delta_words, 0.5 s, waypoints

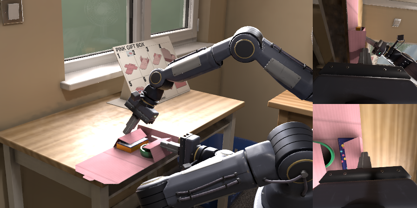R -88 560 1337, -52 85 -2, -73 -43 54, 0. L 43 564 1239, -80 0 59, 0 -100 0, 0. Base. Camera 609, 1 32 95, 100 -3 0

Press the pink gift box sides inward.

R right 2 down 2 near 2 tipaway 0 open 3 L left 3 away 2 B500500500
